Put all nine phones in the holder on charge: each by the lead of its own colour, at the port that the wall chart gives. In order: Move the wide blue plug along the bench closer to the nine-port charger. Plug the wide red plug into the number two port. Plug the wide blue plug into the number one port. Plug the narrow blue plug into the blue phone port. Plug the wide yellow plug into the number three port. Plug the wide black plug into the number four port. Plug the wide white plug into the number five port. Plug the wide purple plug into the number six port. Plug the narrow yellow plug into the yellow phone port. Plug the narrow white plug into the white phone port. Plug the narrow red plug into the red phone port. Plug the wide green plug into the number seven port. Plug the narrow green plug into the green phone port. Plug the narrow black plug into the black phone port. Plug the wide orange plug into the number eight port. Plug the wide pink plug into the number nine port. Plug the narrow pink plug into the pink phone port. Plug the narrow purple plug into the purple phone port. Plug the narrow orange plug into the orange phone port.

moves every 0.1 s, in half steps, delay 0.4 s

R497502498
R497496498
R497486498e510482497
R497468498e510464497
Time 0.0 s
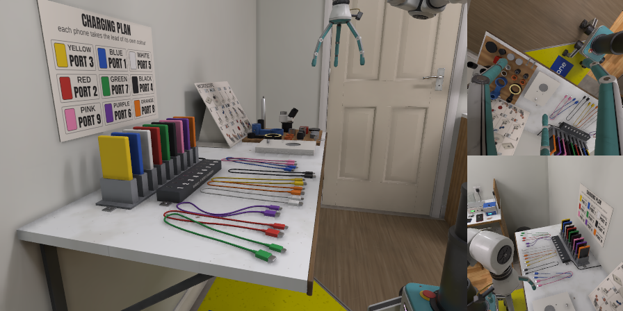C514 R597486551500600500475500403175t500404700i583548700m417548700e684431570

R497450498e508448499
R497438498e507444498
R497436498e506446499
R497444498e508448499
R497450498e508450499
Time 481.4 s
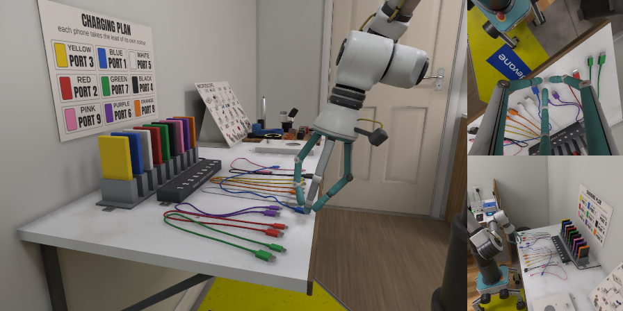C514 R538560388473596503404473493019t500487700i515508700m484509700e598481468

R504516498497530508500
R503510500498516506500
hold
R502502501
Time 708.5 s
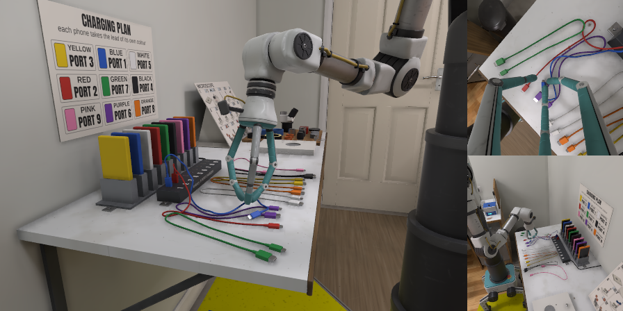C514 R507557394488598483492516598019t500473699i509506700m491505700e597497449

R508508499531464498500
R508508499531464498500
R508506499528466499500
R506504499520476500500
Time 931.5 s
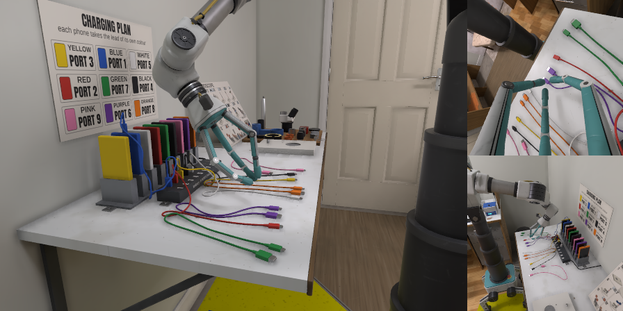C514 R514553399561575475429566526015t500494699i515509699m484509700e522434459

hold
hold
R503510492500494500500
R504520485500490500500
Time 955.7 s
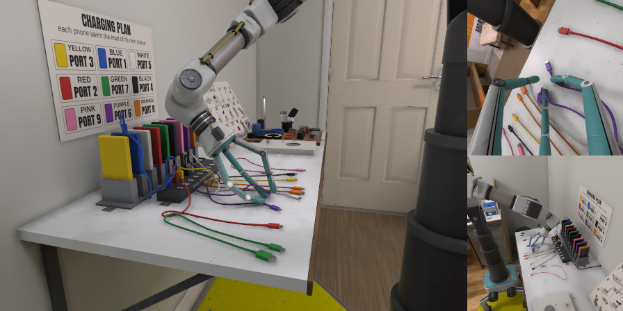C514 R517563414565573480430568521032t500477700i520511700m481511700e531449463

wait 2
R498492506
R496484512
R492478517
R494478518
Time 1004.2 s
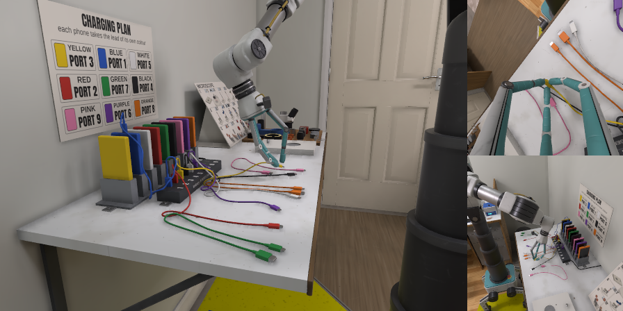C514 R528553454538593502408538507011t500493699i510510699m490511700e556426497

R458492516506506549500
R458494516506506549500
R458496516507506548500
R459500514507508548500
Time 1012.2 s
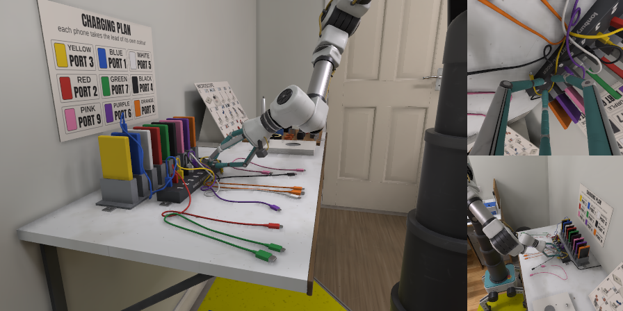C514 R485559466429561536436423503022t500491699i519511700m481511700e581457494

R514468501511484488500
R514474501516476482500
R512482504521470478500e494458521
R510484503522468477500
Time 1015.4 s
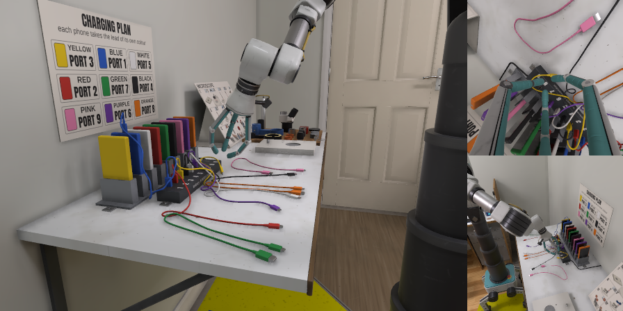C514 R491550468468588536496537407023t500491699i519511700m481511700e564435499

R493510500522468474500e459508472
R494510501521470476500e469516474
R497508500515480484500e482516481
hold
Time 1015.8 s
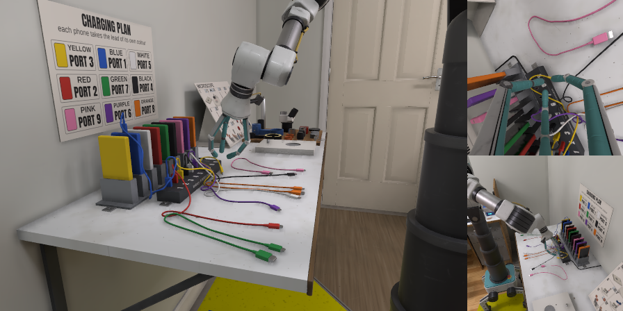C514 R490552468474586543520548415023t500491699i519511700m481511700e558437495

hold
R503502500500498500500
hold
hold
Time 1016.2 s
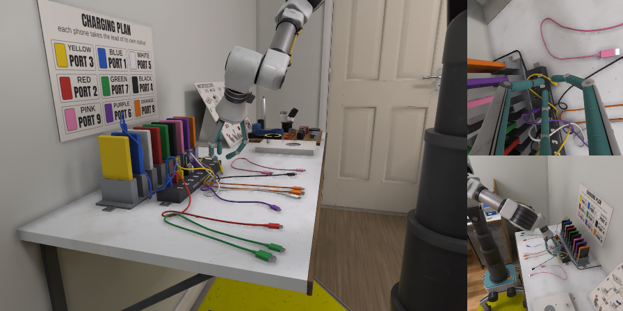C514 R489553468477585548537553424023t500491699i519511700m481511700e554439492

Rt500494499i494497500m506496500
Rt500493500
Rt500491501
Rt500490502
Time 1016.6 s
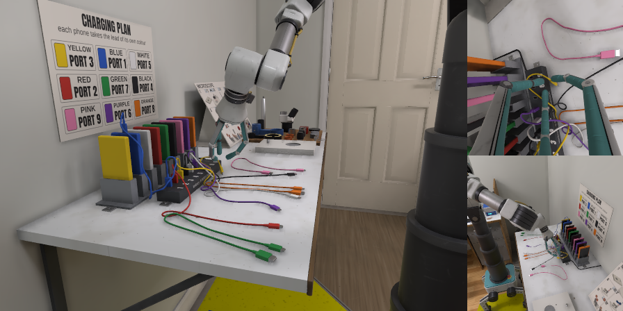C514 R489553468477585548538553424023t500491699i519511700m481511700e554439492

Rt500491501
Rt500491500
Rt500492500
Rt500491500
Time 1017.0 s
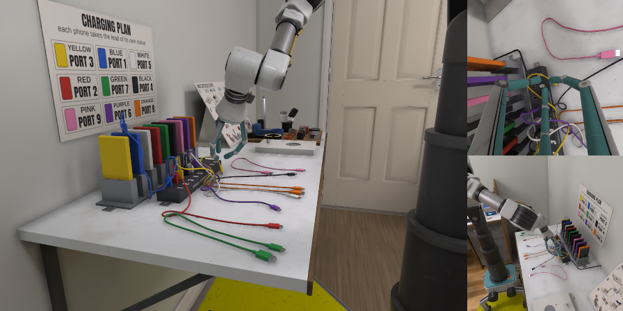C514 R489553468477585548538553424022t500478701i513508700m487507700e554439492

Rt500491500
Rt500491500
Rt500491500
Rt500491499
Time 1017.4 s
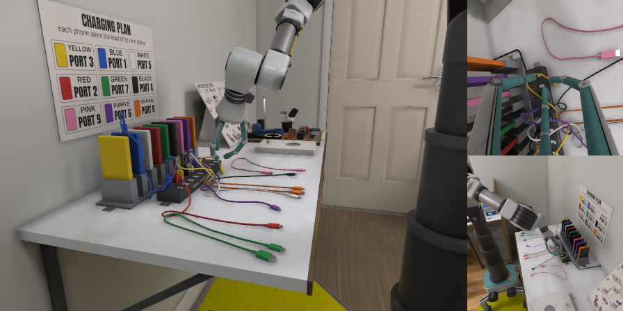C514 R489553468477585548537553424030t500466700i513508700m487507700e554439492

Rt500492499
Rt500491499
Rt500486500
Rt500487500
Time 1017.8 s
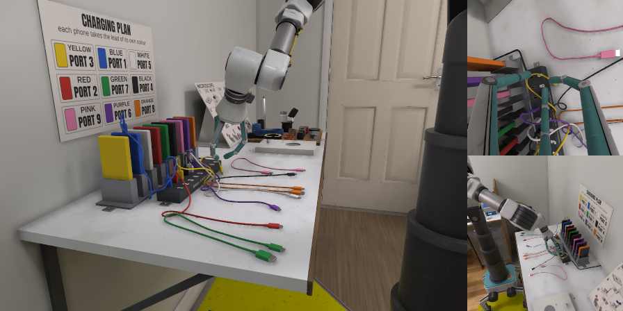C514 R489553468477585548537553424038t500454700i513508700m487507700e554439492

hold
hold
hold
hold
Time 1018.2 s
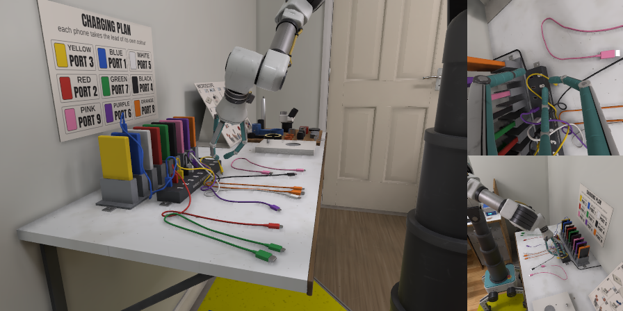C514 R489553468477585548537553424048t500440700i513508700m487507700e554439492

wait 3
R503514502500496500500
R504528501500492500500
R506540502500490500500
R504542501500490500500
R503538502
R502530501e504526491
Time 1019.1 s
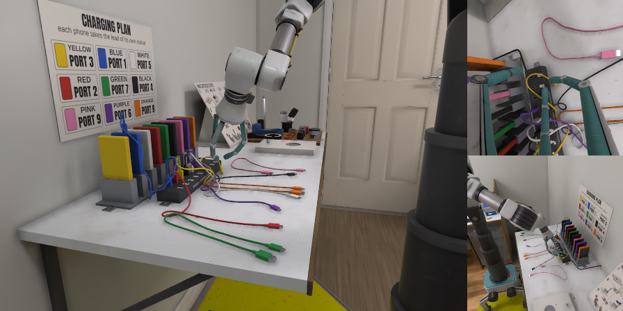C514 R489556468476585547540553425049t500437699i513508700m487507700e554440491

R502524501499498502500e510528493
R503522500e512528494
R503516502
hold
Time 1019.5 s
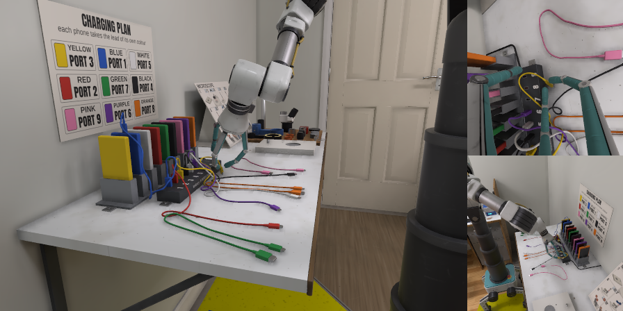C514 R489561468474585546542553426049t500437699i513508700m487507700e555443490

hold
R502502501
hold
Ri494496500m507496500
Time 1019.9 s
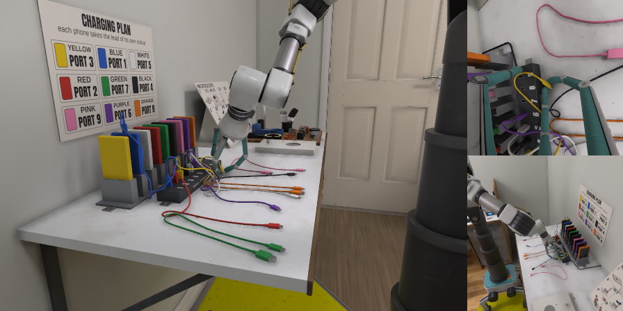C514 R489564468474585546543553426049t500437699i513508700m487507700e557447490

hold
Ri494496500m506497500
Ri494497499m505498499
Ri491497498m507498498
Ri489497497m509497497
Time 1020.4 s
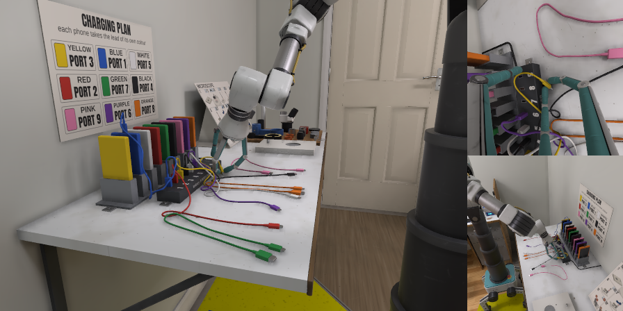C514 R489564468474585546543553426043t500437699i509505700m491505700e557447490

Ri488497496m512498496
Ri488498496m514498496
Ri487499495m515499495
hold
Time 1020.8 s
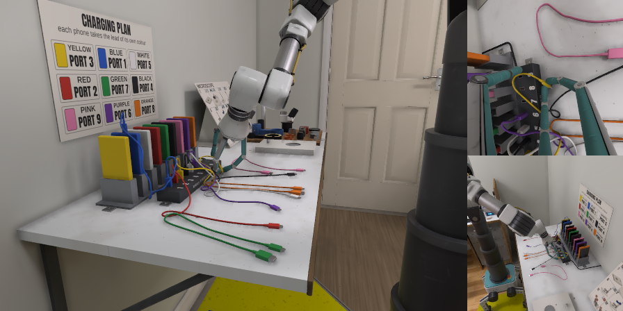C514 R489564468474585546543553426040t500437699i507503700m491503700e557447490

hold
R508490496
R514478491
R522470487502496497500
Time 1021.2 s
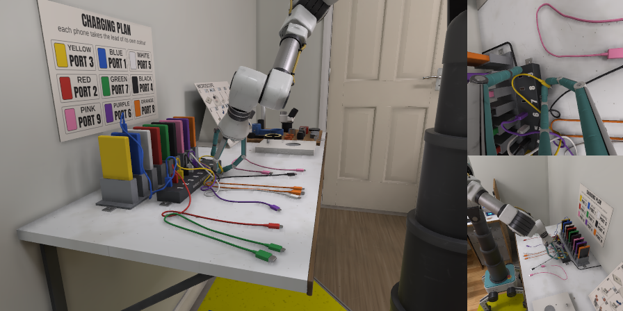C514 R489564468474585546543553426040t500437699i507503700m492503700e557447490

R528472486503492492500
R532480484508482483500
R535488484511476476500
R536494485512470471500
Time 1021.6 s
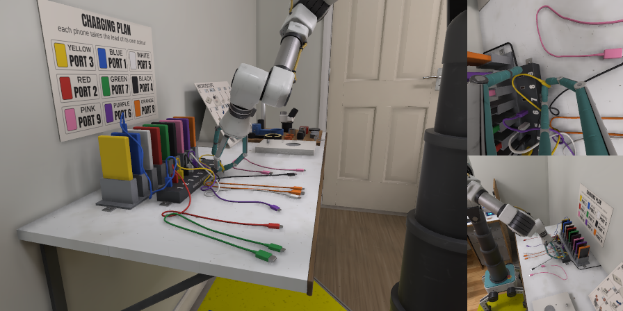C514 R491560467474585546544553427040t500437699i508503700m493503700e558445491

R535494486513468470500e483494492
R537498488511468468500e492502494
R538498489512468467500e489502492
R538500486512468467500e482502487
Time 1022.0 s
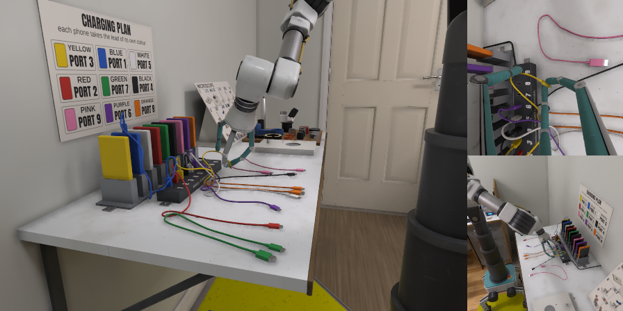C514 R497558464479586547561549438040t500437699i508503700m493503700e556443491

R539500484512468467500e485508486
R540502483513468470500e492516487
R543506482513468470500e491516486
R547510480513468470500
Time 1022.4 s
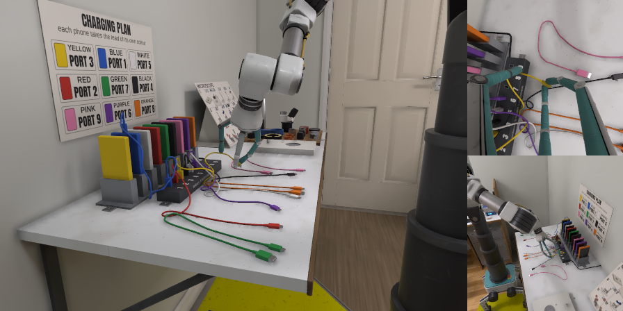C514 R503557462485586549578541453040t500437699i508503700m493504700e554443490

R548512479511468468500
R551516476511466468500e490526477
R554518475511468468500e495534476
R555522476513468470500
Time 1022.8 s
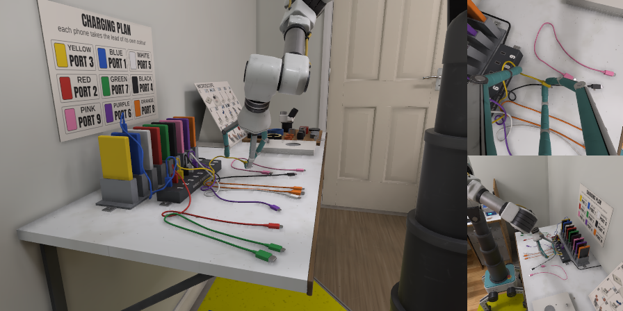C514 R511558459492584554593526474040t500437699i508503700m493504700e553445488

R550524477510472473500
R534528485509480482500
R519528492
R508520499
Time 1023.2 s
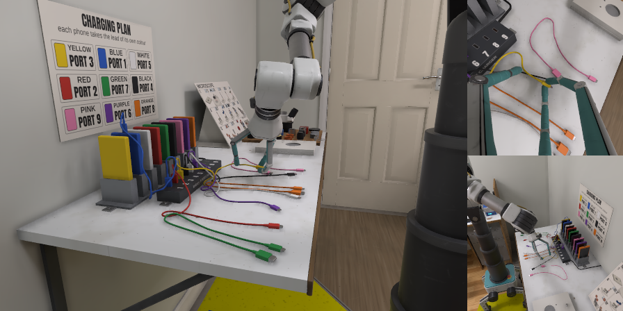C514 R520560454496581559599509495040t500437699i508503700m493504700e551450484

hold
hold
hold
Ri506503499m494503499
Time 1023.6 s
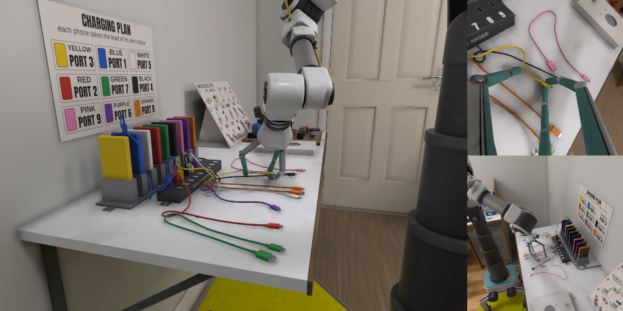C514 R523564453497579561600503501040t500437699i508503700m493504700e550453480

Ri505503499m495503499
Ri505503499m495503499
Ri506504500m493504500
Ri504502501m492504501
Ri502501501m490505503
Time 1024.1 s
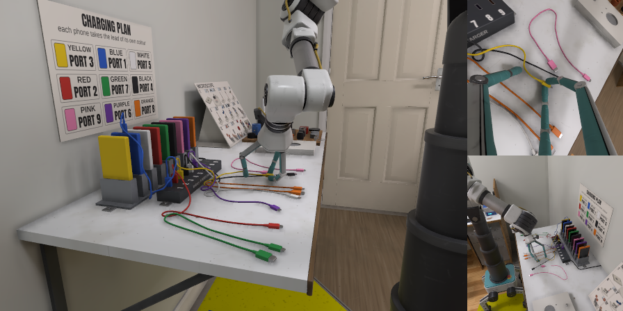C514 R523564453497580561600503501045t500437699i511505699m489506699e550454480

Rm492504503
Ri499500500m493503503
hold
Rm494502502
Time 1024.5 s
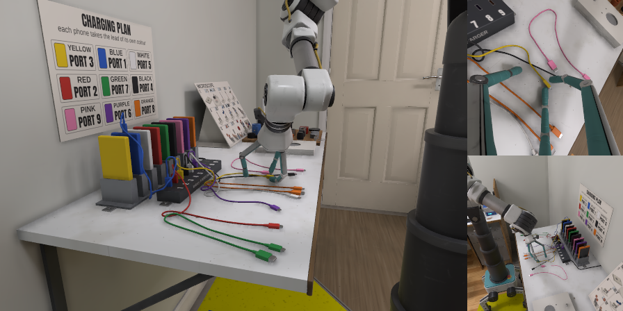C514 R523564453497580561600503501052t500437699i516508699m486508698e550453480

Rm494501502
hold
hold
R503490502m493501502
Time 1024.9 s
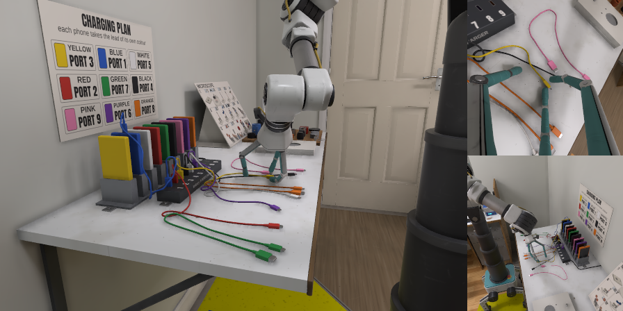C514 R523564453497580560600503501051t500437699i515508700m486508699e550453480

R503478502499504502500
R500470503495516506500m493501502
R500472503490528513500m501500500
R499480504488538516500m504500499
R501486506487542518500m505500498
R501490506488542519500
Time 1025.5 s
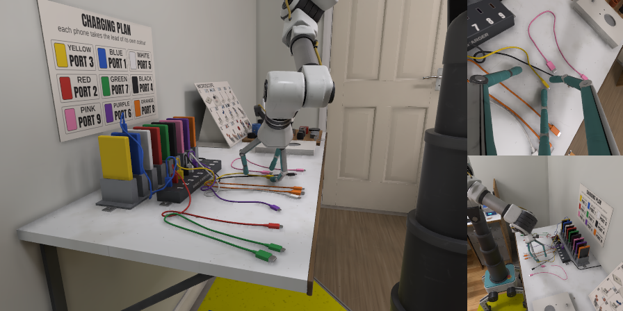C514 R523561453498580560600504498056t500437699i515508700m479509701e550452482

R502490504488542519500
R504492505488542516500
R504492505487542518500
R501494506487542518500
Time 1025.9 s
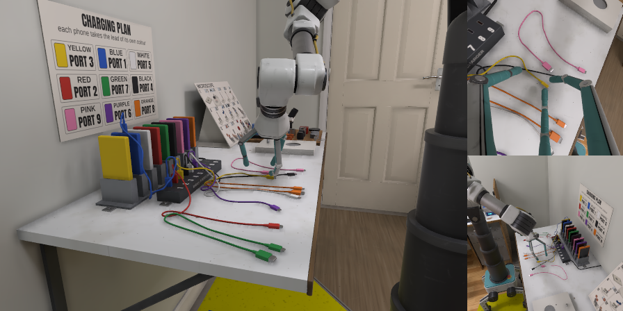C514 R523558453503584554596513474053t500437699i515508700m484508700e555450486

R501492506488542519500
R502494504487542518500
R504494505487542518500
R504494505487542518500
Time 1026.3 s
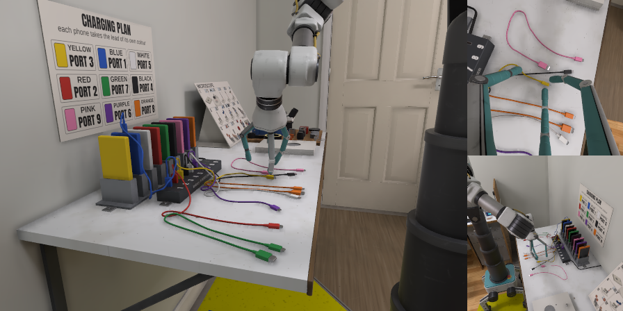C514 R524557453506588546584520450053t500437699i515508700m484508699e560450490

R502494507488542519500
R502494507488542519500
R504494505487542518500
R504494505487542518500e531488518
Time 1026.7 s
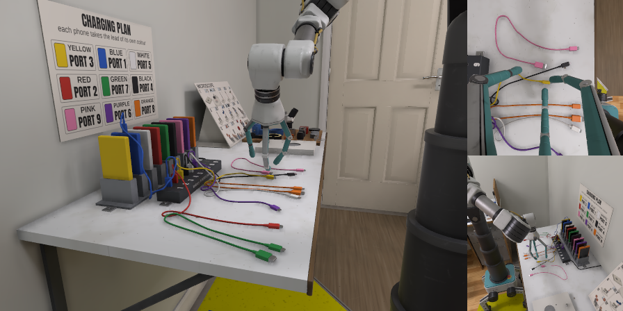C514 R524555453507593537564524427053t500437699i515508700m484508699e567449494

R504494505487542518500
R505494504487542518500
R505494506488542519500
R505494506488542519500
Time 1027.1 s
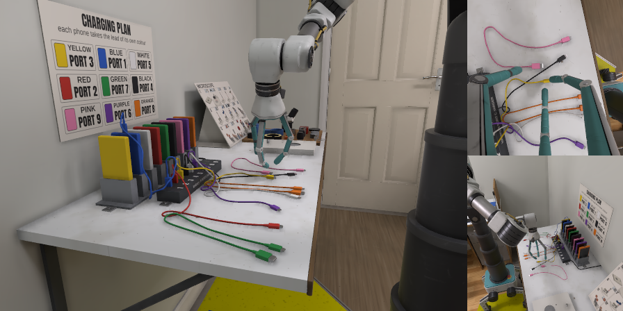C514 R524554454506595529544524413053t500437699i515508700m484508699e573448498

R504496505488540516500
R505498504492528511500
hold
hold
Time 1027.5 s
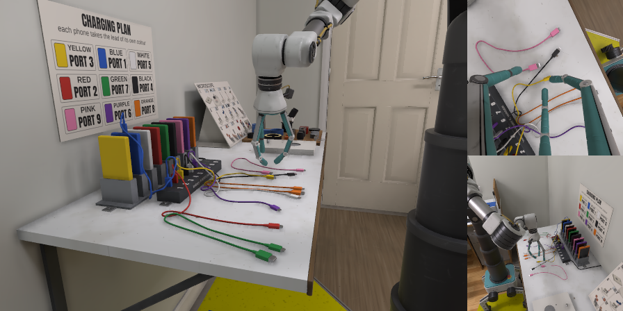C514 R524553454502598521518521404053t500437699i515508700m484508699e580446501

hold
Rt500514500i498499500m502499500
hold
Rt500511501
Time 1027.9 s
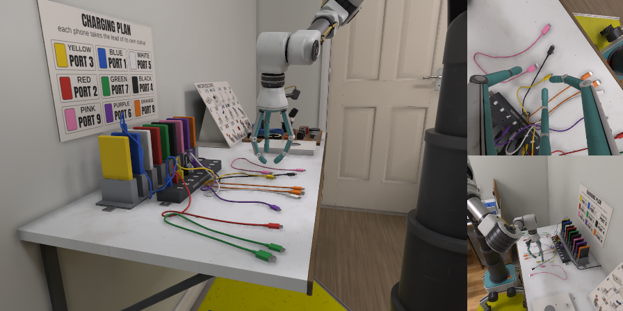C514 R524553454499598518505518402053t500437699i515508700m484508699e584445502

Rt500508501
Rt500508501
Rt500508501
Rt500508501
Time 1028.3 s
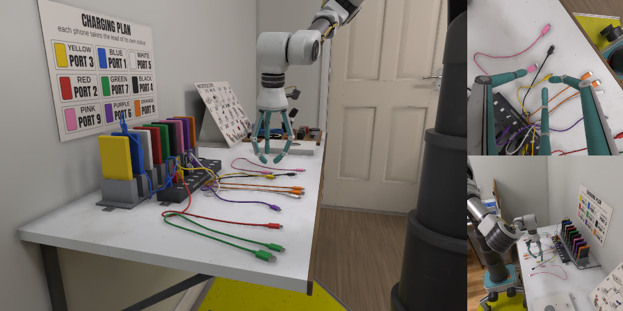C514 R524553454499598518505518402040t500452700i514507700m486507699e584445502

Rt500509500
Rt500509500
Rt500509500
Rt500509500
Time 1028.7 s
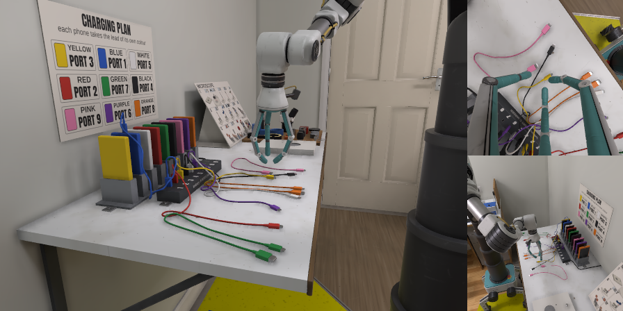C514 R524553454499598518505518402033t500462701i514507700m486507699e584445502

Rt500509499
Rt500509499
R502502501500502500500t500509499
R500504500502516497500t500508499
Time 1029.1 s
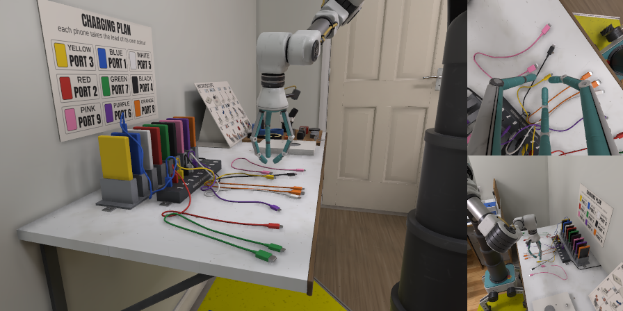C514 R524553454499598518505518402025t500474701i514507700m486507699e584445502

R497506500506530492500t500508499
R496508499508542489500t500508499
R496508499510544487500t500507499
R497508500510546487500
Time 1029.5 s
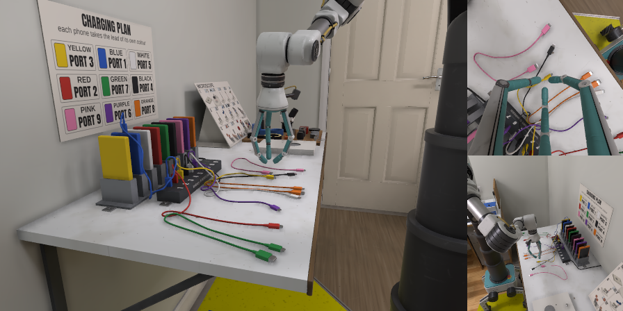C514 R524553454501598518501518402016t500487700i514507700m486507699e583446502

R497508500510546487500t500502500
R497508500510546487500
R496508502510546487500e458512476
R496508502510544487500
